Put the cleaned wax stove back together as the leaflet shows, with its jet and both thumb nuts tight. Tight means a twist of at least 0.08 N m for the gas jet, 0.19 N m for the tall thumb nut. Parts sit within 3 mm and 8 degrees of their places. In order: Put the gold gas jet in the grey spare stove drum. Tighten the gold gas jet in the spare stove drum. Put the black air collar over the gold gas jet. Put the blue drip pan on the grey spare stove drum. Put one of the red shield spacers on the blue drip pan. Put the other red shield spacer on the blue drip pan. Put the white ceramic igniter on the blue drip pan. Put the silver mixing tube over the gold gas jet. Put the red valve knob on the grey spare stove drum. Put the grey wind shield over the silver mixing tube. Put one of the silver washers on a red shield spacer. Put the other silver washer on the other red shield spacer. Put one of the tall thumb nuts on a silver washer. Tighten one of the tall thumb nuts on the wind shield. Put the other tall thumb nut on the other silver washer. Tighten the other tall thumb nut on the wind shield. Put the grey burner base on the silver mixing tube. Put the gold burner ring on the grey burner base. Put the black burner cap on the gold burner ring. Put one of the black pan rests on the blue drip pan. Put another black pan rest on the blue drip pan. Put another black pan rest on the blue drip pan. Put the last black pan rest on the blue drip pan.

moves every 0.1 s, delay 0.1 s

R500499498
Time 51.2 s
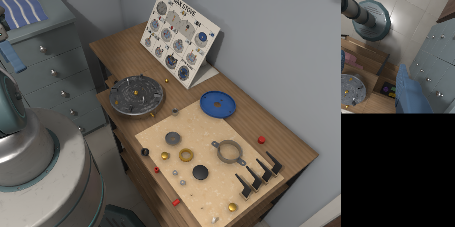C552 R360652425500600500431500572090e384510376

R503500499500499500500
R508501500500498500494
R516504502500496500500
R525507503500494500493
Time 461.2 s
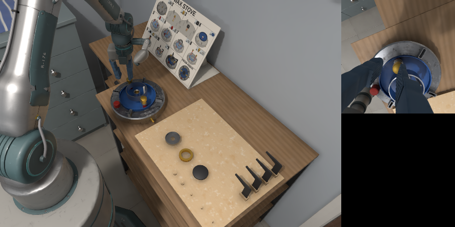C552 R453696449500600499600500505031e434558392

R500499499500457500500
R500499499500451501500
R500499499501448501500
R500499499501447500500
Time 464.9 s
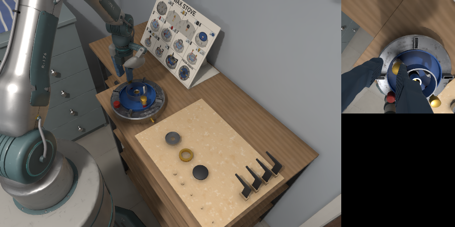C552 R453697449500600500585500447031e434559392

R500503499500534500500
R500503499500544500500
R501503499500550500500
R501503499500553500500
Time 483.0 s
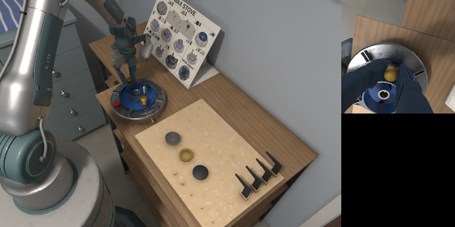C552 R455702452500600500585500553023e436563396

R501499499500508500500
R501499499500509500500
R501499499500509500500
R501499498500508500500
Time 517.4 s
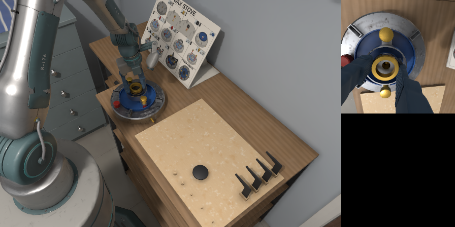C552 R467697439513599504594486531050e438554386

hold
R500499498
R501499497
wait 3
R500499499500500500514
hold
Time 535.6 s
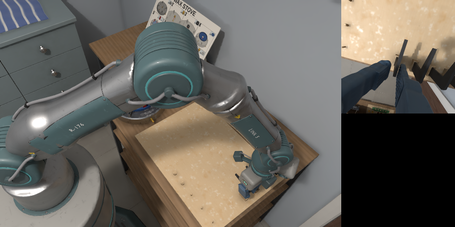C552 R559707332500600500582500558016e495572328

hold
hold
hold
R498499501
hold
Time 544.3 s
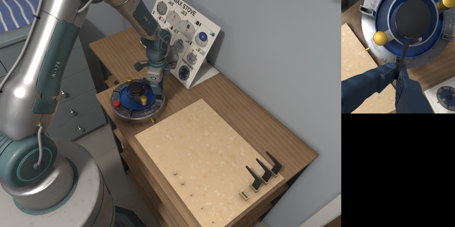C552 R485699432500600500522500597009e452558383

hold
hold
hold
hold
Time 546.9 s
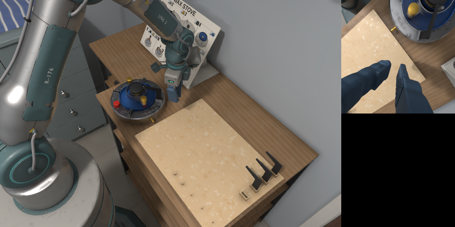C552 R505685409500600500535500594016e458550365

R531505462500510500500
R532505463500510500500
R532505464499510499500
R531503464499510499500
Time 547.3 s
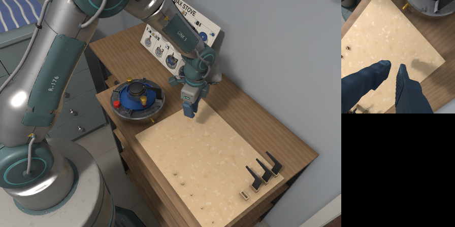C552 R519688393500600500549500587016e467552358

R531502463499510499500
R532502463500510499500
R533504464500510499500
R534504464499509499500
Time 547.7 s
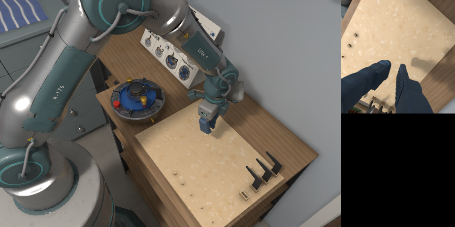C552 R534689377500600501562499579016e475555351

R533504464499509500500
R531503464499510499500
R530502464499510499500
R530502464500510499500
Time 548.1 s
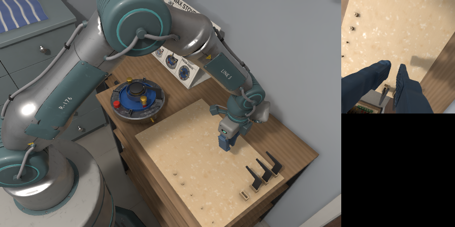C552 R548691362500600500572500569016e483560343

R530504464500510499500
R530505464499508499500
R529505466499507499500
R526506471
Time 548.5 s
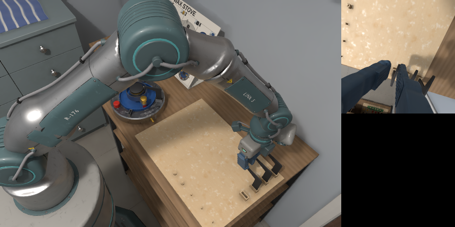C552 R562694346500600500581500559016e491567335

R521509477500502500500
R514513485
R506518492
R502520497
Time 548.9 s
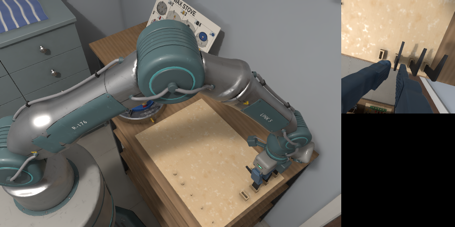C552 R569700339499600500582500558016e496574331

R500519499
R500514499
R499509499
hold
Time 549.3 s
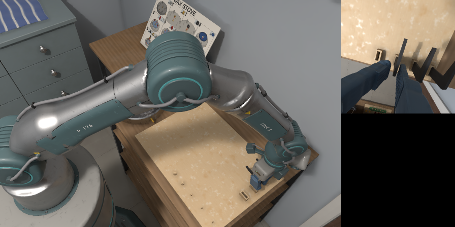C552 R570707339500600500582500558016e499578331

hold
R498499501
hold
hold
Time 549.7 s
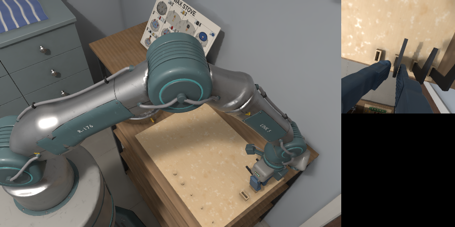C552 R570707339500600500582500558016e499579331

hold
R498498500
R497498501
R498498501
hold
R499498500
hold
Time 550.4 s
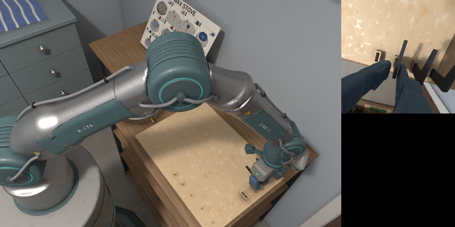C552 R569707339500600500582500558016e499578332

R498498499
R496498498
R496498498500500499493
hold
hold
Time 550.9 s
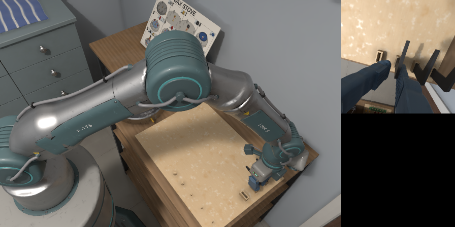C552 R568707338501600500582500558016e498577331

R499499500
hold
hold
R498498500500500500492
hold
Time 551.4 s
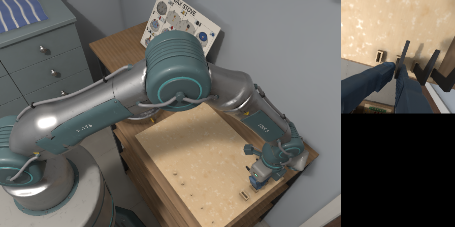C552 R569707338500600500582500558005e499577331

hold
hold
hold
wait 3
R499496500
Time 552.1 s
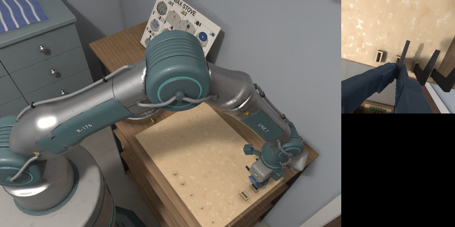C552 R568707338501600500582499558004e498577331

R499493500
R499489501
R498485501
R497482503
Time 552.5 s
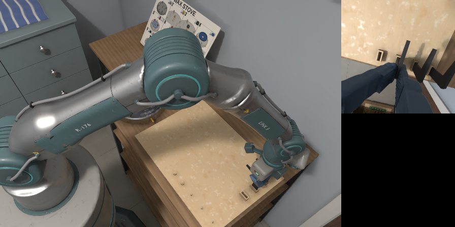C552 R568704339500600500582500558004e497575331

R494480506
R489477514
R482476522500498501500
R478479527500494501500
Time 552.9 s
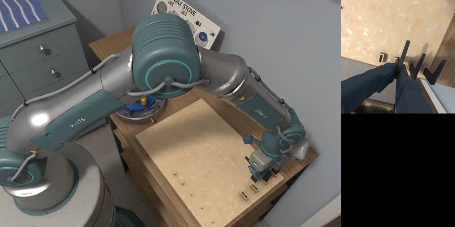C552 R564695344500600500581500559004e492568334

R476485530500490501500
R475490531500486500500
R475494532500483500500
R476496532500482500500
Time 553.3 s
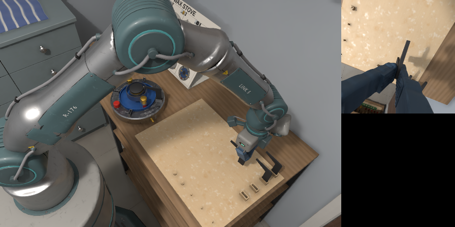C552 R554691358500600499568500574004e485562341

R477496532501482501500
R476496532501482501500
R476495532501482500500
R477495532500482500500
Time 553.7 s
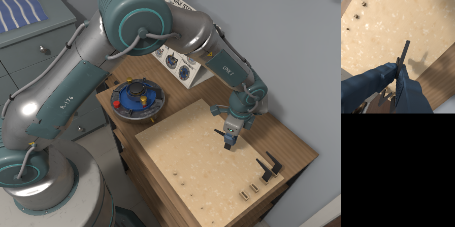C552 R544689372500600500545500589004e480558348

R476496532500482500500
R476497531500481500500
R475496530501481501500
R476496531501482501500
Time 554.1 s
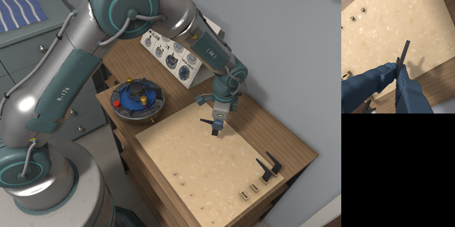C552 R534688385500600500518500598004e474556355

R476497533500482500500
R476497533500482500500
R477496532501482500500
R478495531501482501500
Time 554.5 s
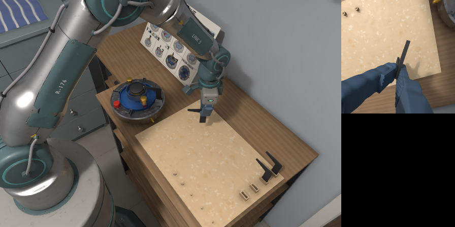C552 R524688399500600500491500600004e469555362

R478495532500482501500
R477496533500482500500
R476496532501482500500
R476496531501482500500
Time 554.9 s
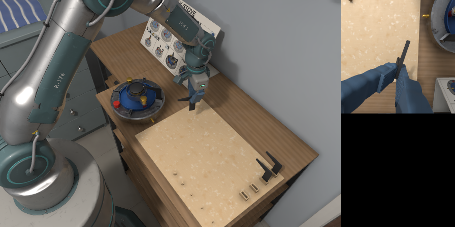C552 R515686414500600499464501593004e463555369

R477496531501482500500
R477497531500482501500
R477497531500482501500
R477497530501482500500
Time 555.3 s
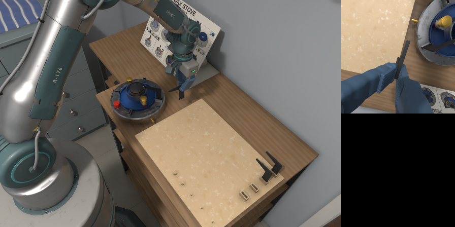C552 R505685427500600499440501580004e458556375

R477496529501482500500
R476496529500482500500
R473498529500482501500
R471500527501482501500
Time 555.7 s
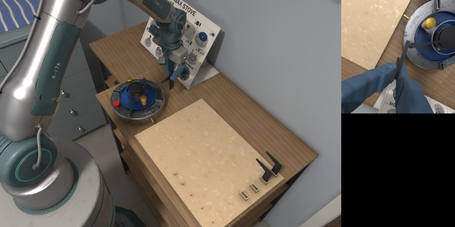C552 R494685440500600499421501561004e453557382

R470500524501482500500
R468500523501482500500
R467500524500482501500
R467501523500484501500
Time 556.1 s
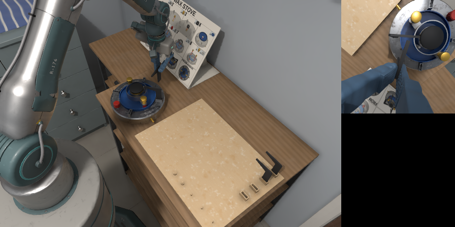C552 R481685451500600500407500537004e446559387

R467502522500486501500
R469505517501491501500
R474508512500495501500
R484512506
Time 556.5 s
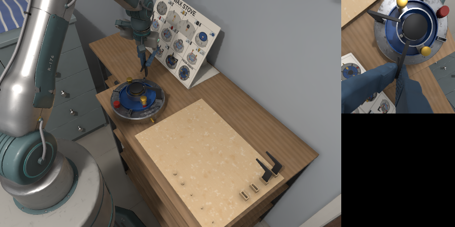C552 R468688459499600499403500523004e440561393

R493514502
R499511500501500500500
R500506498
R500502498
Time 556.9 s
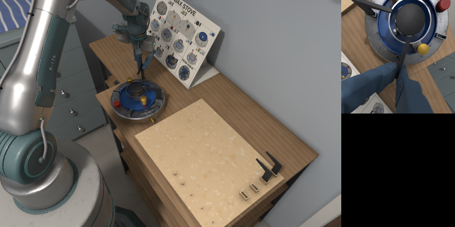C552 R466694460499600499403499522004e440564395

hold
R500498499
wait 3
R501498498
R501498497
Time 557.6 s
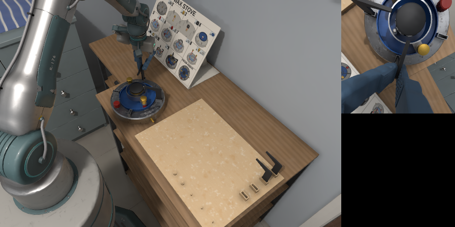C552 R466694460499600499403500523004e440564395

hold
hold
hold
R500500499
R501502499
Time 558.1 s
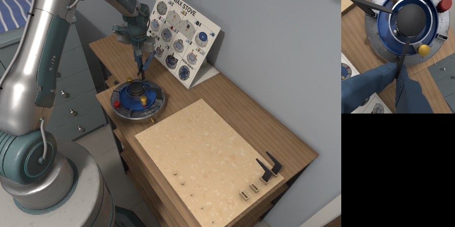C552 R466694460499600499403500523004e440564395

R501503499
R500503499
R499503498
R499504498
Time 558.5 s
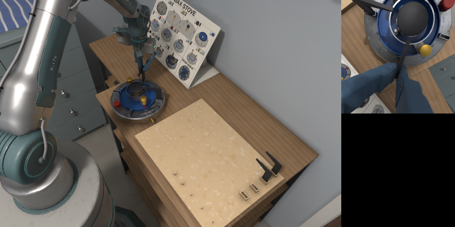C552 R466696460499600499403499523004e441565396

hold
hold
hold
R500501498
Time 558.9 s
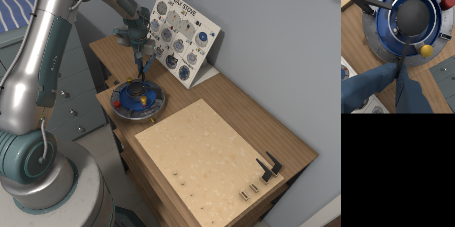C552 R466697460499600500403500523004e441566397

R500503498
R500505498
R499505498
R499504498
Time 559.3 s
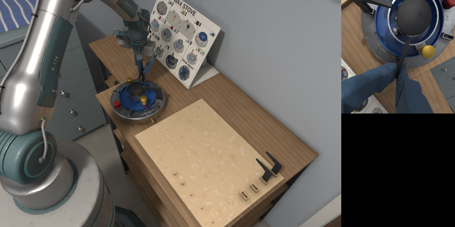C552 R466699460500600500403500523004e441567397

R499505498
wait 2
R500503498
R500501498500500500514
R500500498500500500510
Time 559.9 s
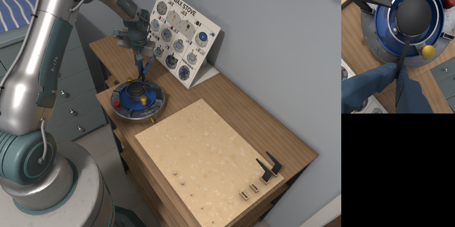C552 R466699460500600500403500523004e441567397

hold
hold
hold
hold
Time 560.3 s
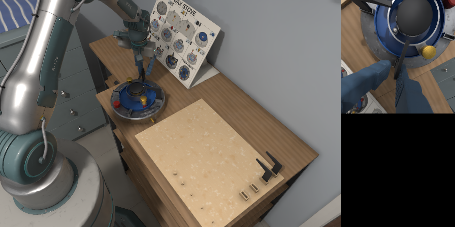C552 R466699460500600499403500523016e441567397

R499498499
R498497499
R497496499
R498493499
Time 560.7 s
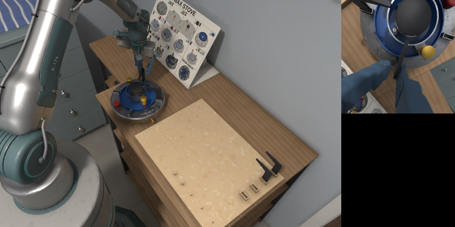C552 R466699460500600499403500523016e441567397

R499490499
R500483499
R499479499
R499484499
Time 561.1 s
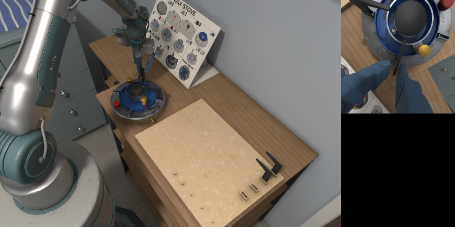C552 R465694460500600500403500523016e440563395

hold
hold
hold
R504490495500499500500
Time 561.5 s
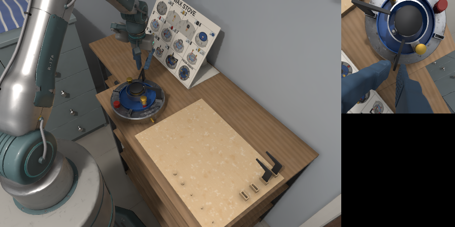C552 R465691460500600499403500523016e439563394

R510483491500498500500
R520484483500497500500
R529491475500495500500
R535494471500494500500
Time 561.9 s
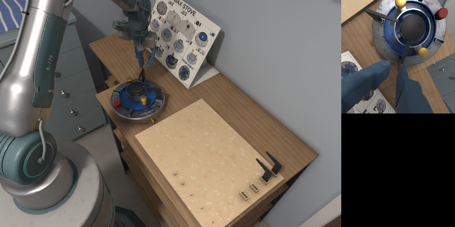C552 R471686455500600499402500519016e443559389

R537495469500493500500
R536495468500493499500
R536496467500493499500
R537497467500493499500
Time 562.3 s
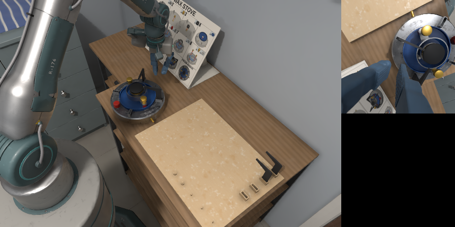C552 R487685443500600500400500509016e450556382

R538500466500492500500
R538501466500492500500
R537502466499492499500
R537503467499492499500
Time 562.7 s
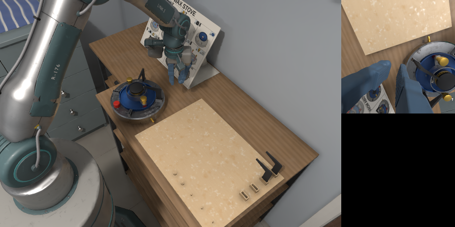C552 R504685428500600501400500497016e459556375

R537503467500492499500
R538504465500492500500
R538504464500492500500
R537504464499492499500
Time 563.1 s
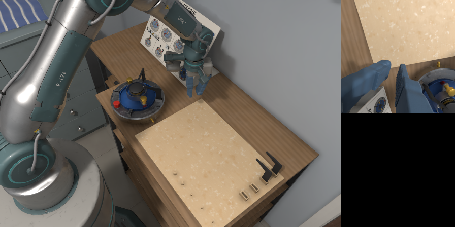C552 R521687414499600501401499484016e468558368

R536503464499492499500
R535503464500492499500
R535502465500492499500
R536503465499491499500
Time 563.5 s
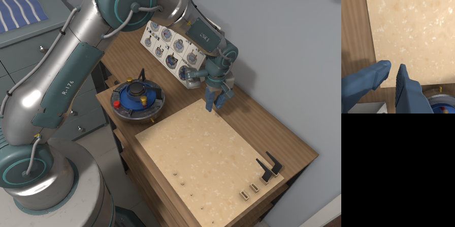C552 R537689399500600501404500472016e477561361

R536504464499491499500
R536504464500492499500
R536503465500492499500
R535502465499492499500
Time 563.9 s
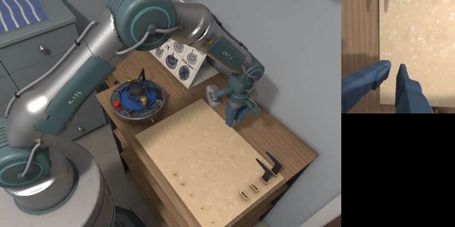C552 R553691383500600501408500460016e486567353

R534501466499492499500
R534501466500492499500
R534501465500492499500
R534502466499493500500
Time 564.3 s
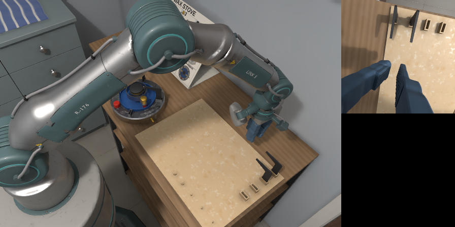C552 R569693368500600501414500449016e494574345

R532503468499494500500
R528507472500496499500
R522510476
R514513484
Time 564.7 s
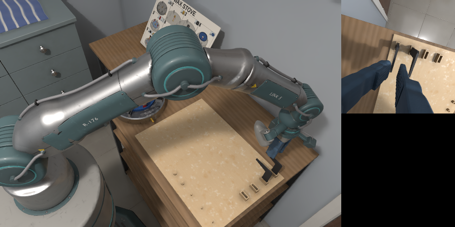C552 R582695355499600501418500442016e501585339

R507516492
R502519497
R499519499
R499514500
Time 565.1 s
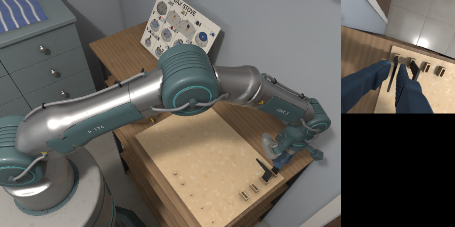C552 R586703352500600500418500442016e504591338

R498509500
R498503501
hold
hold
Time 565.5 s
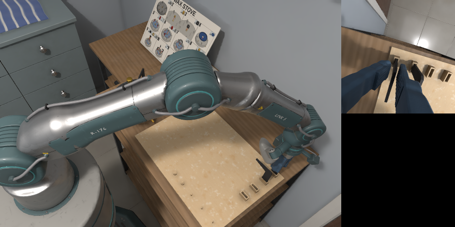C552 R586707352500600500418500442016e505593338

hold
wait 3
R497498501
hold
hold
